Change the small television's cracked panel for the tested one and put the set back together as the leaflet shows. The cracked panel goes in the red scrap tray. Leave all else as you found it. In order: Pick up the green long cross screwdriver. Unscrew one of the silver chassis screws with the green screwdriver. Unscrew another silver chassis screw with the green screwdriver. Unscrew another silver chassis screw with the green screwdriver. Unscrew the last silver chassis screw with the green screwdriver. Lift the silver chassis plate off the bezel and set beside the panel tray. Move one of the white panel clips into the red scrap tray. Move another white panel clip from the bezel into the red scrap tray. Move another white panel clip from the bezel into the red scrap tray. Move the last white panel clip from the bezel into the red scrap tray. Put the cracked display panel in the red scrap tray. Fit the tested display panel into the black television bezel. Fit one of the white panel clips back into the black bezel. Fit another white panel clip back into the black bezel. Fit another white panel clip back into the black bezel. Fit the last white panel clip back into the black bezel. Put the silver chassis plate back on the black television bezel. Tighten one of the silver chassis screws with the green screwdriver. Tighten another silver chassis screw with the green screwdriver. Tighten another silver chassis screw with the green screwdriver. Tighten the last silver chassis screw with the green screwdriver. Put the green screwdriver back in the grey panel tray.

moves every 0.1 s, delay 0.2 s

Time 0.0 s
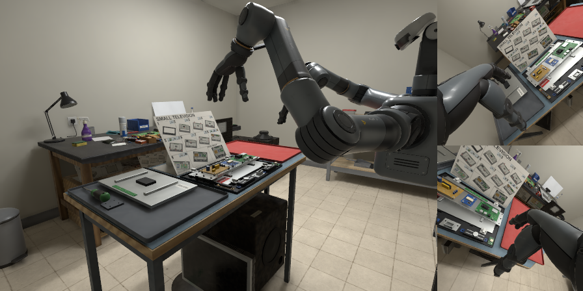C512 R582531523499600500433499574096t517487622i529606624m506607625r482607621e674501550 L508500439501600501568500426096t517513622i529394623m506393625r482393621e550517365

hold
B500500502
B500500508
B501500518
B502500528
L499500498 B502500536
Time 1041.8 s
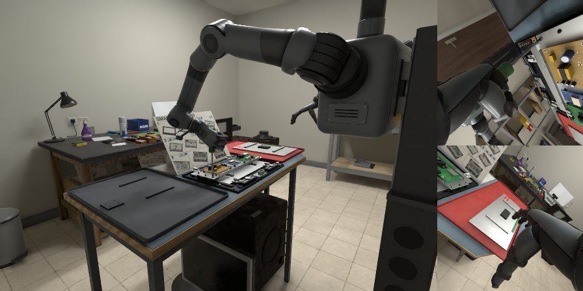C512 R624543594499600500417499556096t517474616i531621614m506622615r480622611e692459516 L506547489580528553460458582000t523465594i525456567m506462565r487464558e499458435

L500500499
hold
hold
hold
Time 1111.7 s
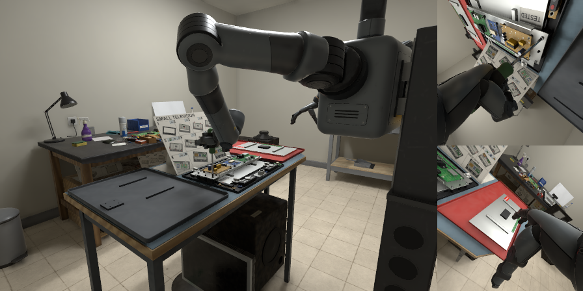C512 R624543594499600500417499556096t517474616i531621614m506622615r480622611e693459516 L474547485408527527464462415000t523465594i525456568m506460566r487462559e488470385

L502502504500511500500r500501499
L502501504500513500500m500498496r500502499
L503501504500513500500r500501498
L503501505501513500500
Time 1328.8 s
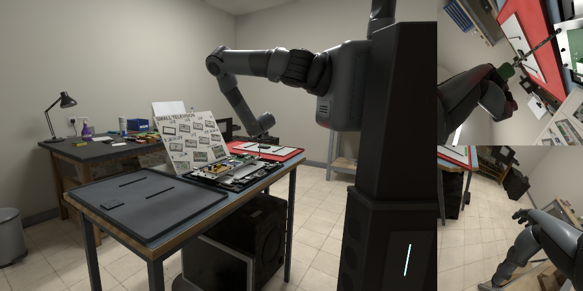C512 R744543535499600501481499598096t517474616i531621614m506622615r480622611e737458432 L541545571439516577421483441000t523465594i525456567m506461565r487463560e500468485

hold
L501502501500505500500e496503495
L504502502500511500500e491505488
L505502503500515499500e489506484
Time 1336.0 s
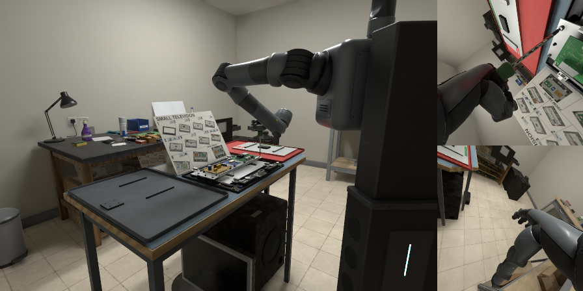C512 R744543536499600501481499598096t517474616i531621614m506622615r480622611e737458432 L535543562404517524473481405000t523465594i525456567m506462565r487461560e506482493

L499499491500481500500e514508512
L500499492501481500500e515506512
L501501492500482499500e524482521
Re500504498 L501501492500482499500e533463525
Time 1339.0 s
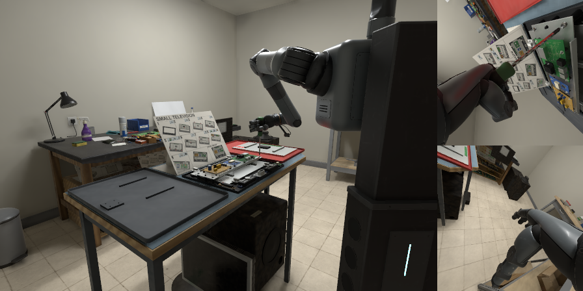C512 R744543535499600501481499598096t517474616i531621614m506622615r480622611e737458432 L538542545426514434564485425000t523464594i525456567m506460566r487462561e545466514

L499503500e507497501
L500502500e507497501
L500503500e504499500
L500504500500500499500
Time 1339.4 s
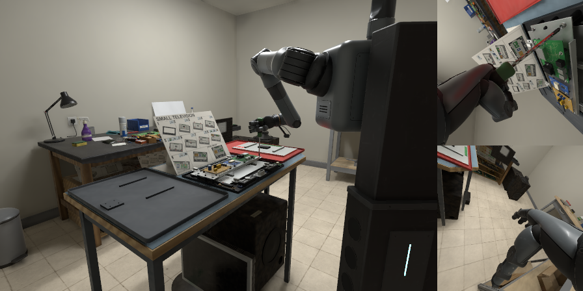C512 R744543536499600501481499598096t517474616i531621614m506622615r480622611e737458432 L538543545426514434564485425000t523464594i525456567m506460566r487462561e547466514

L500504500500500499500
hold
hold
hold
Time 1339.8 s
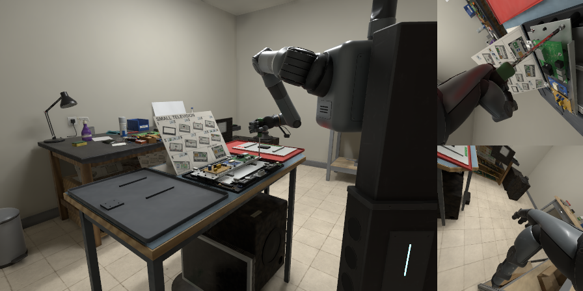C512 R744543535499600501481499598096t517474616i531621614m506622615r480622611e737459432 L538544545426515434564485425000t523464594i525456567m506460566r487462560e547465514

L500502499
L500503499500501501500
L499503501500503500500
L499502502499505500500
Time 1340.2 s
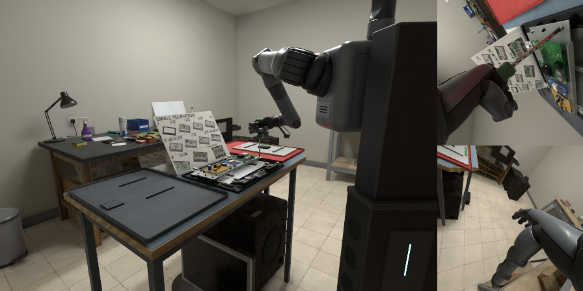C512 R744543535499600501481499598096t517474616i531621614m506622615r480622611e737459432 L538545545426515434564485425000t523464594i525456567m506460566r487461561e547466514

L498502503499507501500
L497502504499509501500
L497502504499510501500
L498502504499512501500
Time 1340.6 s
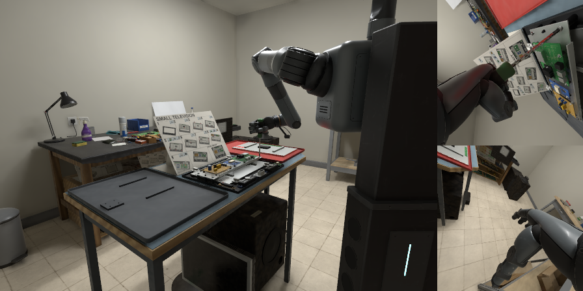C512 R744543535499600501481499598096t517474616i531621614m506622615r480622611e737459432 L537545546422515439559485421000t523464594i525456567m506460566r487462560e547464514

L497502506499515501500
L495502508499518501500
L496502508499519500500e499489497
L498502508500519500500
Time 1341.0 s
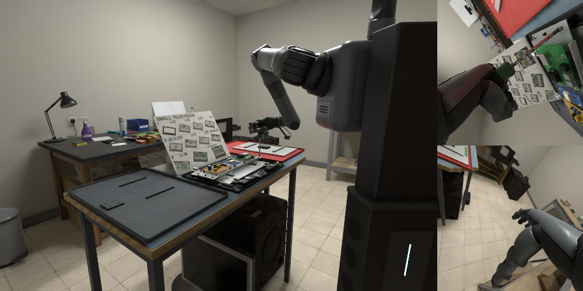C512 R744543535499600501481499598096t517474616i531621614m506622615r480622611e737459432 L536545549412515455544485411000t523464594i525456567m506460566r487462561e546461513

L498502509500519501500
L498502509499519501500e484499496
L499502509499519501500e474505494
L499502508500519501500e471507493
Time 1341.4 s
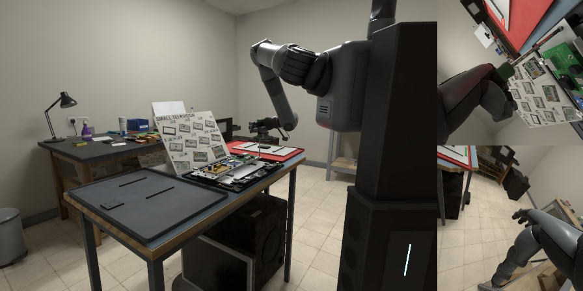C512 R744543535499600501481499598096t517474616i531621614m506622615r480622611e737459432 L534545554403515481517486403000t523464594i525456567m506460566r487462561e544457512

L500502508500520500500e471507492
L501502509500520501500e472507490
L502501509500520501500e473507488
L502501508499519501500e472508487
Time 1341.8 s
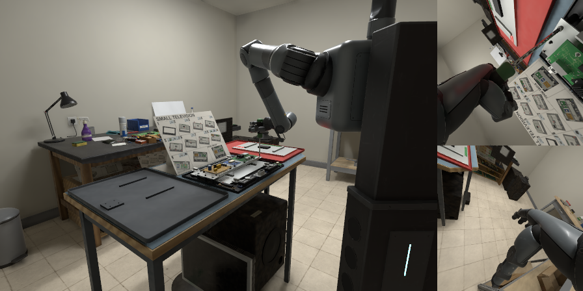C512 R744543535499600501481499598096t517474616i531621614m506622615r480622611e737458432 L534545559402515509489485402000t523464594i525456567m506460566r487462561e532458508

L503501507500519501500e472508486
L504501507500520500500e472509483
L504502506500520500500e472509481
L504502506500520501500e473509480
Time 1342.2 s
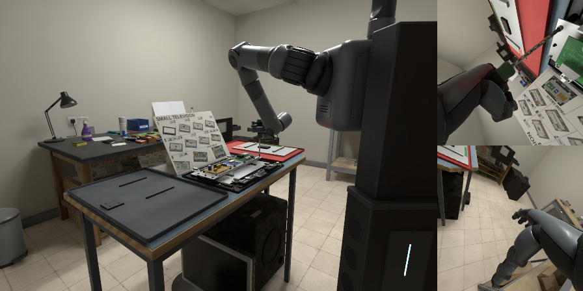C512 R744543535499600501481499598096t517474616i531621614m506622615r480622611e737458432 L535545564408515536462485409000t523464594i525456567m506460566r487462561e520461503

L505501506500520501500e474509478
L506501506500520500500e475509477
L506501505500519500500e477508476
L506501504500518501500e481507478
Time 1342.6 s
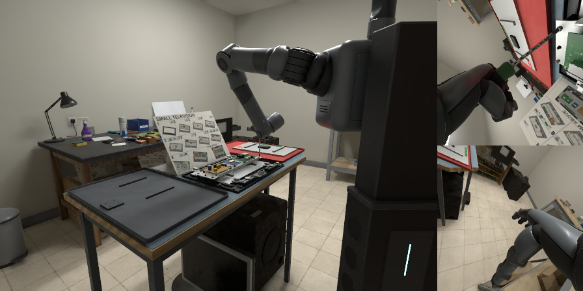C512 R744543535499600501481499598096t517474616i531621614m506622615r480622611e737459432 L538545568422515561438485423000t523464594i525456567m506460566r487462561e509465494

L504501501500512501500e488505485
hold
L500501500
L500501500500501500500
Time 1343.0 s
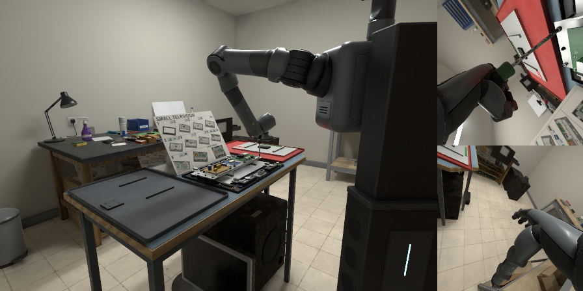C512 R744543535499600501481499598096t517474616i531621614m506622615r480622611e737459432 L541544570438514577422485440000t523464594i525456567m506460566r487462561e501467486

hold
hold
L502501501500506500500e495502494
L505501503500512500500e490504488
